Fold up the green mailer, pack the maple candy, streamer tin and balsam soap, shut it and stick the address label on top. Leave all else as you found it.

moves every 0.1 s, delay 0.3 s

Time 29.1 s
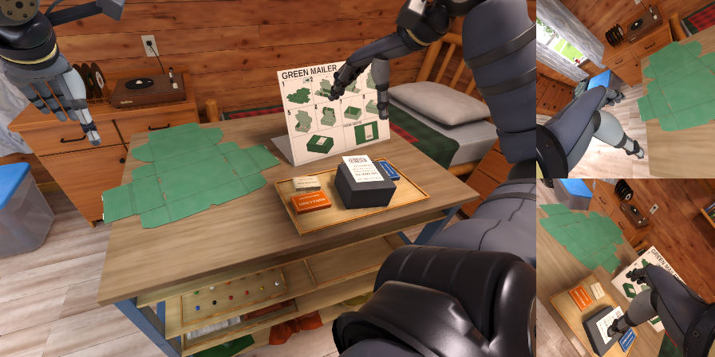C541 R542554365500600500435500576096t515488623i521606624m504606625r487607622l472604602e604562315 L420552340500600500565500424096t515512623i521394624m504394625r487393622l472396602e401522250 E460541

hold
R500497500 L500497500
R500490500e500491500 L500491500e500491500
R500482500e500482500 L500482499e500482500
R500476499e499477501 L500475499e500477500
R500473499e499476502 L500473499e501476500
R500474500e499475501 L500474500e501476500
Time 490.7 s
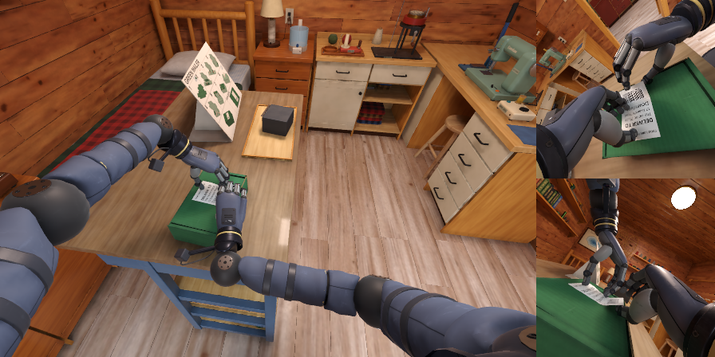C546 R468634358490554583504417555021t516526624i521563625m504563625r487563622l472565609e551626286 L454637371497600502400497499040t516480625i521425625m504426625r488425622l472423609e420571298 E488546

R508500493 Lt496505500
R507500494t500504500 Lt496506500
R506500495 Lt496506500
R506500495500500500500 Lt496507501
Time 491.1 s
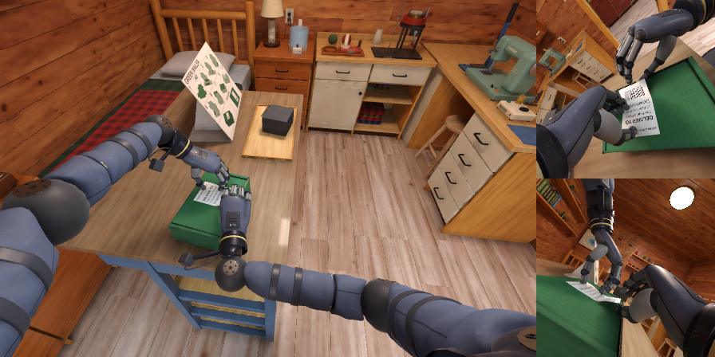C546 R471634355490554583504417555020t514528624i521563625m504563625r487563622l472565609e554627285 L454637371497600502400497499036t516476624i521425625m504426625r488425622l472423609e419571298 E488546

R505499496 Lt496507501
R503500498 Lt496508501
R501500500 Lt495508501
Lt495509501
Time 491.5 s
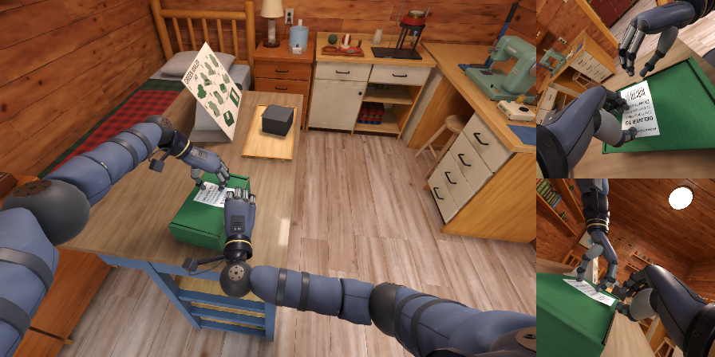C546 R474633352490554583504417555017t515531624i521563625m504563625r487563622l472565609e557627283 L454637371498600502400498499037t516477624i521426625m504426625r488425622l472423609e420571298 E488546

R499501502
Lt495509501
Lt495509501
R498501503
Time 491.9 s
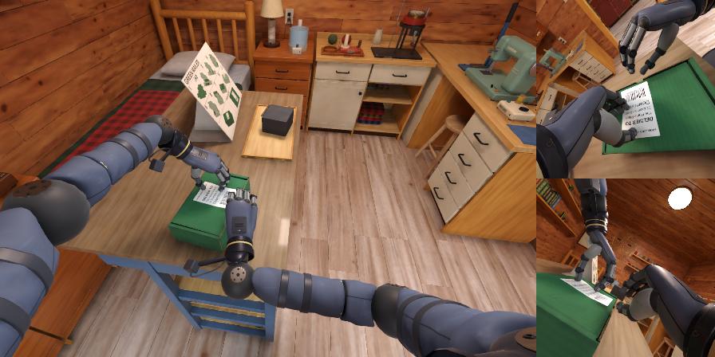C546 R474633351490554583504416555016t515531624i521563625m504563625r487563622l472565609e558627283 L454637371498600502400498499038t516479624i521425625m504426625r488425622l472423609e419571298 E488546

R498502504 Lt495509500
Lt495510500
hold
hold
R486494488497500499500
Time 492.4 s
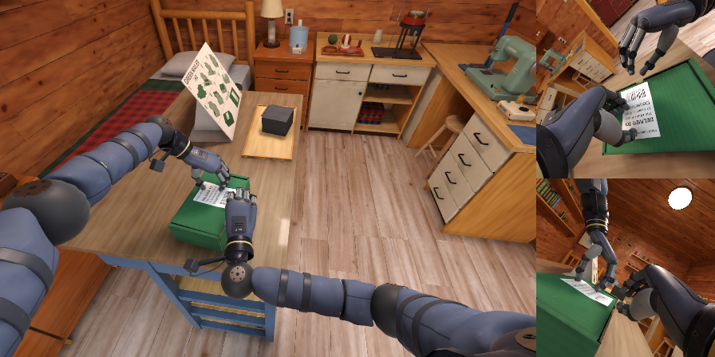C546 R474633352490554583504416555016t515531624i521563625m504563625r487563622l472565609e558627283 L454637371498600502400498499039t515479625i521425625m504426625r488425622l472423609e419571298 E488546

R474489476494500498500e476504495
R470493477489501496500e470503495
R474501487485502494500 Lt499500500i500501500m500501500
R480507494485502494500 Lt501494500i500504500m500502500
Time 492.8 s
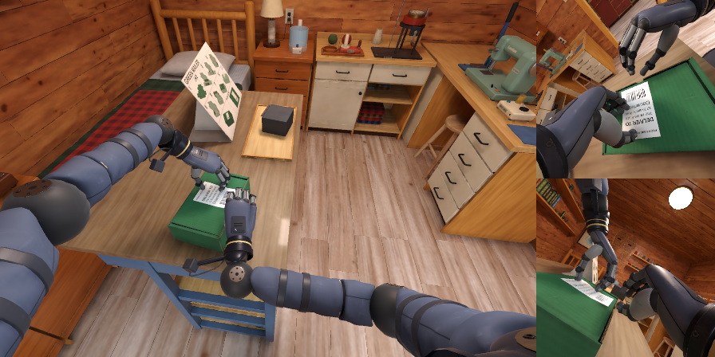C546 R472632350490555583503417556016t515531624i521563625m504563625r487563622l472565609e556628282 L454637370498600502400498499041t515481624i521425625m504426625r488425622l472423609e419571298 E488546

R486511496488501495500 Lt501493499
R492513498
R497514500498500499500 L498507499t501496500i500502500
R500509501 L497507493500501500500t500498500i500501500m500499500
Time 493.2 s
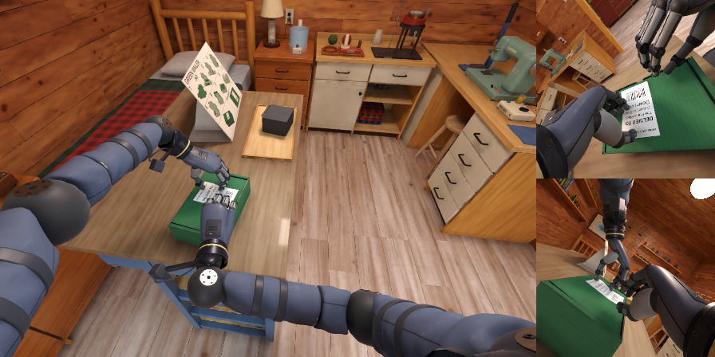C546 R462632342496570571499429570016t515531624i521563625m504563625r487563622l472565609e544629280 L454637371498600502400498499039t514480624i521426625m504426625r488425622l472423609e420571298 E488546

L495507485501502501500t501500501e470496492
Rt500496501 L494506481501502501500
Rt500495501 L494506480500502501500t502502500i500499500
R500503502 L501506483t502503500
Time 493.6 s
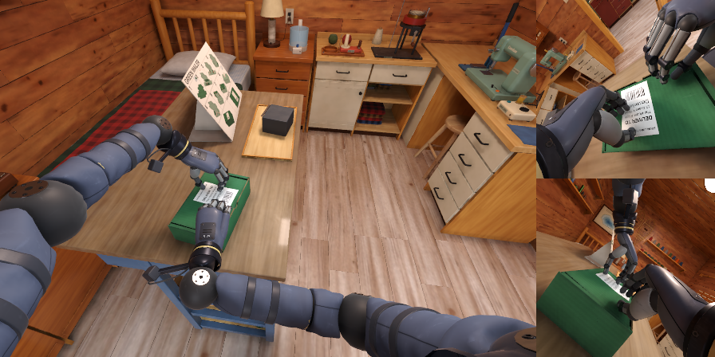C546 R460636341498574567498433574013t515535623i521563625m504563625r487563622l472565609e541629278 L453637370498600502400498499035t513477624i521427625m504427625r488425622l472423609e417571297 E488546

Rt500493502 L509505486
L515505489m500499500
Rt500492502 L517505492
L517505498500500500500t501500500i501497501
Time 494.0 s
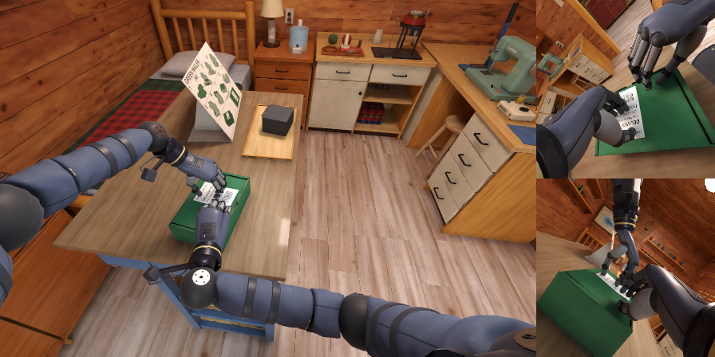C546 R460636341498574567498433574013t515535623i521563625m504563625r487563622l472565609e542629279 L453637363497600504400497502036t514478624i520428625m504427625r488425622l472423609e406568293 E488546

Rt500491502 L516504503501499500500
Rt500490502 L512504510502497500500
L508504516502496500500
Rt500489502 L505504519502496500500
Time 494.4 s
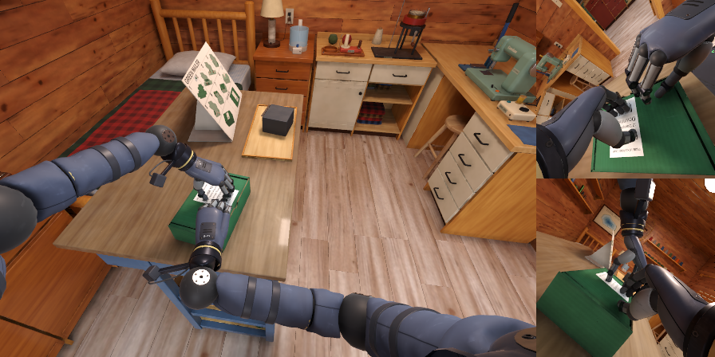C546 R460636341498574567498433574013t515535624i521563625m504563625r487563622l472565609e542629279 L459637360497600504400497502038t515481624i521430625m504426625r488425622l472423609e405568293 E488546

L503504519502496500500
Rt500488502 L497504517502497501500
L490504514502498501500
Rt500488502 L484504511t500501500i499498500
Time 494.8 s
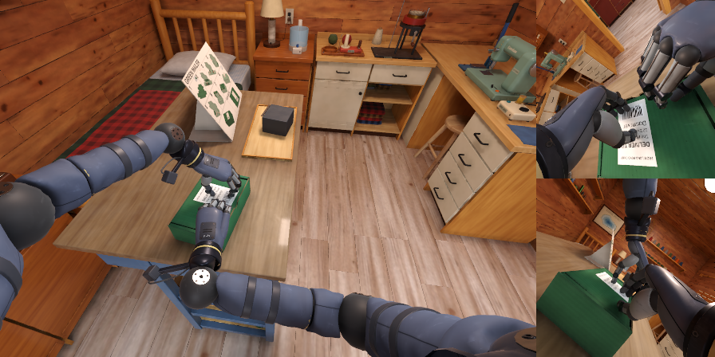C546 R460636341498574567498433574013t515534624i521563625m504563625r487563622l472565609e541629279 L463637365497600506400497498038t515480624i521429625m504426625r488425622l472423609e410569295 E488546

Rt500487502 L481505508i499499500
L479505507500499501500e501499501
L480505507i500503500
Rt499487502 L485505505i500505500
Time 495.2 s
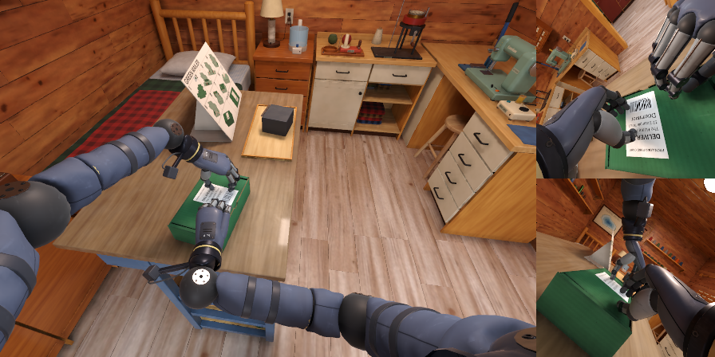C546 R460636341498574567498432574014t515533624i521563625m504563625r487563622l472565609e541629279 L460637370497600509400497495040t515480624i521424625m504426625r488425622l472423609e414570296 E487546

Li500506500
Rt499486502
Li500508499
Rt499486503 L495506502i500509499
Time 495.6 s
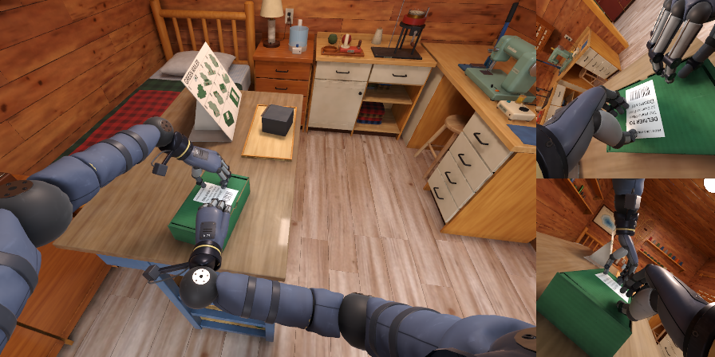C546 R460636341498574568498432574015t516533624i521563625m504563625r487563622l472565609e541629279 L455637372498600509400498494043t515481624i521421626m504426625r488425622l472423609e414570297 E488546

L490506502500497502500i500509499
Rt499485503 L485505502500495501500i499508499
L481505503500494501500
L481506503500494501500i500505500
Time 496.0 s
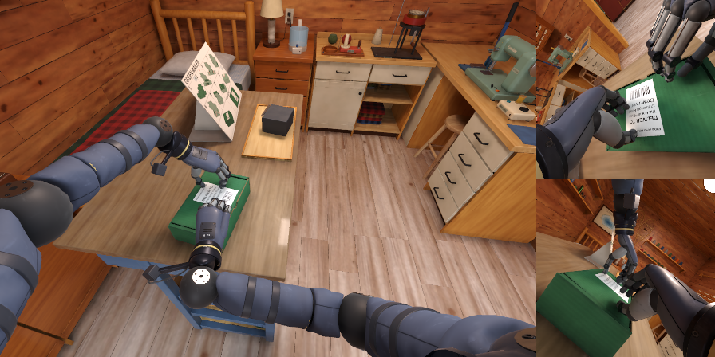C546 R460635341498574568498432574015t515533624i521563625m504563625r487563622l472565609e541629279 L454637373497600509400498494041t515481624i521425625m504426625r488425622l472423609e414570297 E488546

Rt499484502 L481505503500494502500
L481506503500494502500i500503500
L481506503499494501500
Rt498484501 L482507503499494501500i500503500
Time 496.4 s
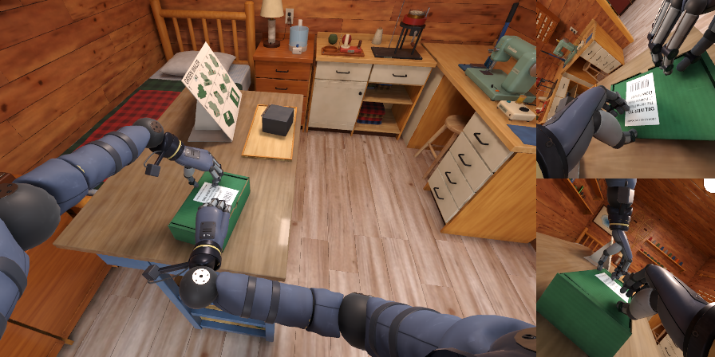C546 R460635341498574568498432574015t515533625i521563625m504563625r487563622l472565609e541629279 L448637373497600509401498486040t515481624i521427625m504426625r488425622l472423609e410570295 E488546

L487507502
Rt498483501
L494507501500499502500i500504500
hold
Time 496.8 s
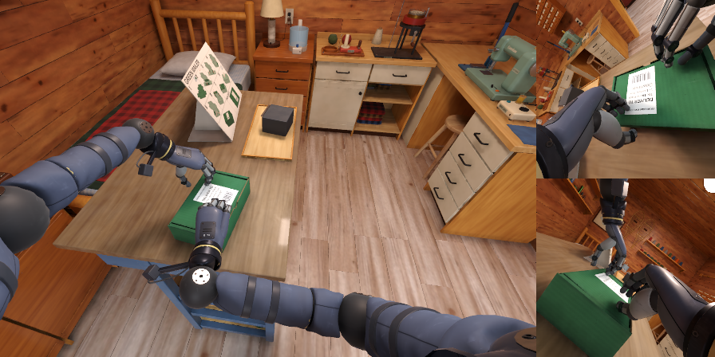C546 R460635341498574568498432574015t515532624i521563625m504563625r487563622l472565609e541629279 L443636374497600508402498478040t515481624i521426625m504426625r488425622l472423609e407570294 E488546

hold
R504486501t498477501i500506500m500506500r500506500l500506500 L492488500t500504500i499500499m500495500r500495500l500495500
R510469502499499499500t499467500i500514500m500513500r500513500l500512500 L488471499500498502500t500510500i499493499m500490500r500490500l500491500e482477494
R524465504500497500500t500478499m500513500r500513500l501512500 L479462495500495501500i499489500
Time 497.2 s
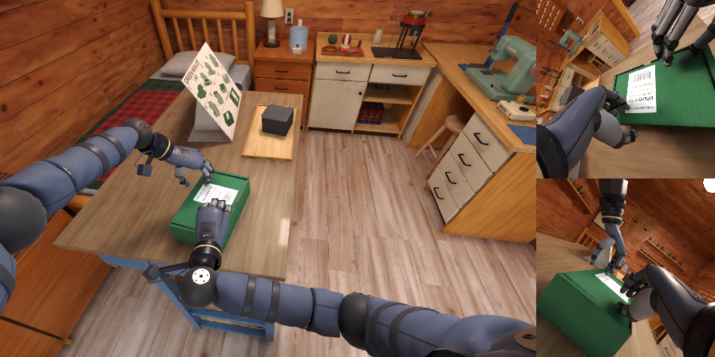C546 R460635341498574568498432574016t515532624i521563625m504563625r487563622l472565609e541629279 L442636374496600508403498478041t515481624i522425626m504426625r488425622l472423609e406570294 E488546

R538473504500496500500t501502499l500508500e540496510 L470467489500493501500i500492500l500495500
R547479505500495500500t501512500e550495509 L463472487500492500500
R547481507500495500500t501512500e552493507 L462475488500492500500
R546483507500494500500 L460477489499491500500i500499500
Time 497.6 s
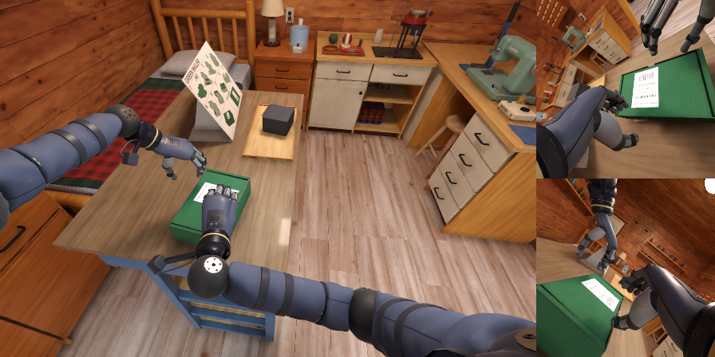C546 R468625342496574567496433574058t514503624i521575625m503575625r487576622l473577610e546628280 L435626372494600508404497473058t515490624i521418625m504417625r488416622l472415609e400563290 E488546

R546483507500495500500t500503500 L460476489499491500500
R547483506500495500500 L461476488500492500500
R544484505500495500500 L464477488500492500500e481487479
R528490503 L477486492e489491487
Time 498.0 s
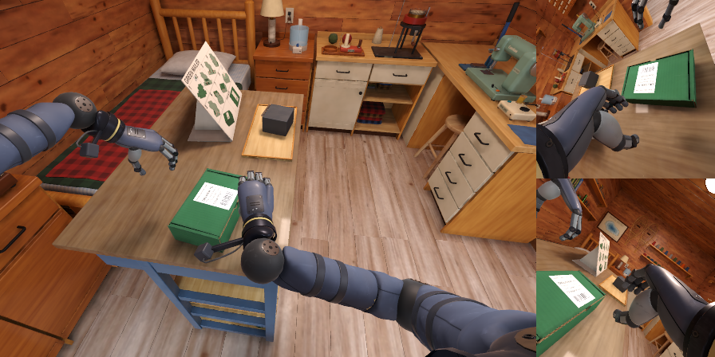C546 R487617344491574566489433574046t515516624i521577625m503577625r487577622l472579610e567625283 L419615367493600507408496461060t515491624i521416625m504416625r488415622l472413609e387556282 E488546

R510496502 Le497496496
R500500501500500500500e502499501 L499501501500500500500
hold
hold
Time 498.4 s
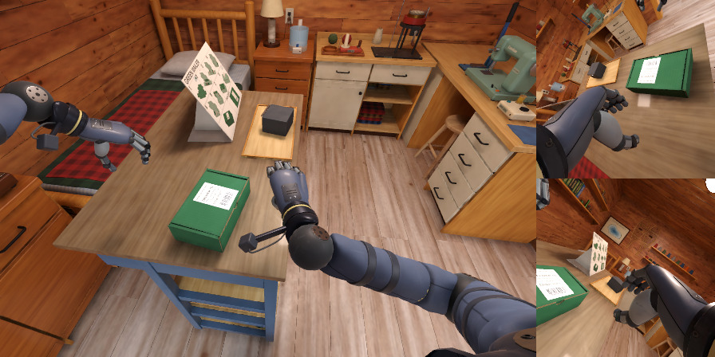C546 R501612346487575565485433573045t515516624i521577625m503577625r487578622l472579610e587618283 L406607363493600506412497453060t515491624i521416625m504416625r488415622l472413609e379552274 E487546

hold
R501500500
R501500500
R502500499 L500500499
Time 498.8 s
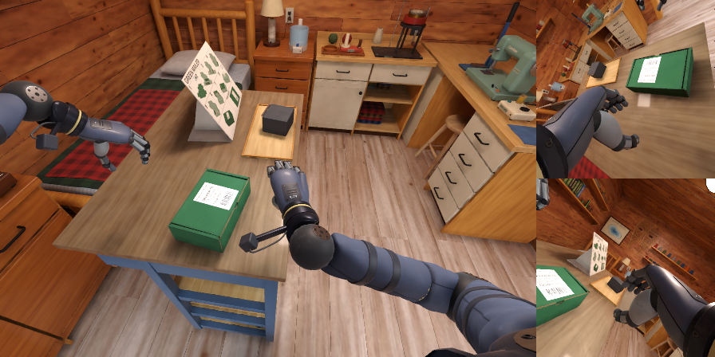C546 R501611346487575565485433573045t515516624i521577625m503577625r487578622l472579610e588617283 L407607363493600506412497453060t515491624i521416625m504416625r488415622l472413609e379552274 E488546

R502500499 L501500499
hold
hold
hold
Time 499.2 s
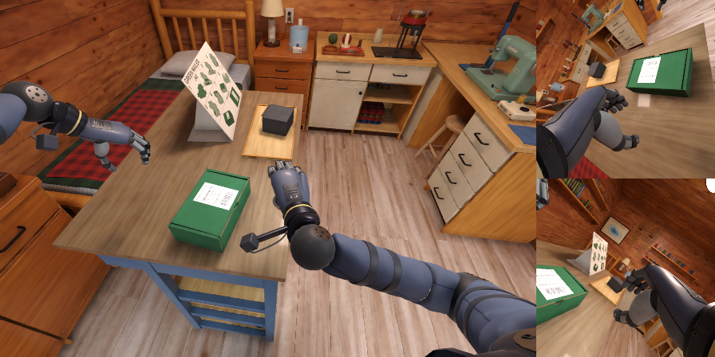C546 R502611346487575565485433573045t515516624i521577625m503577625r487578622l472579610e588617283 L407607363493600506412497453060t515491624i521416625m504416625r488415622l472413609e379552274 E488546

hold
hold
L500500500
hold
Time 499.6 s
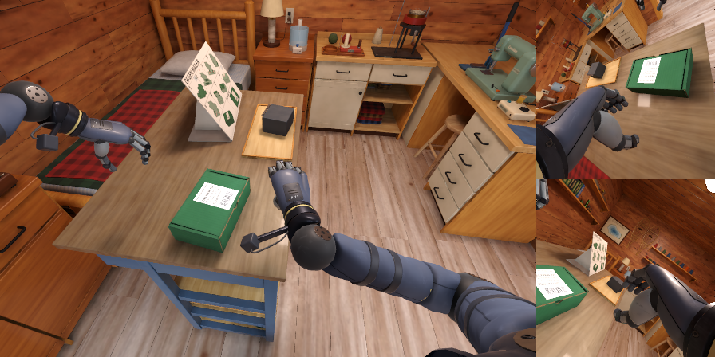C546 R502611346487575565485433573045t515516624i521577625m503577625r487578622l472579610e588617283 L407607363493600506412497453060t515491624i521416625m504416625r488415622l472413609e379552274 E488546

hold
hold
hold
hold
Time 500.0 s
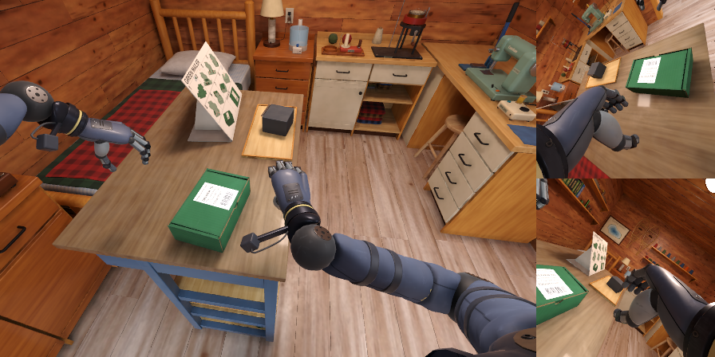C546 R502611346487575565485433573045t515516624i521577625m503577625r487578622l472579610e588617283 L407607363493600506412497453060t515491624i521416625m504416625r488415622l472413609e379552274 E488546

done
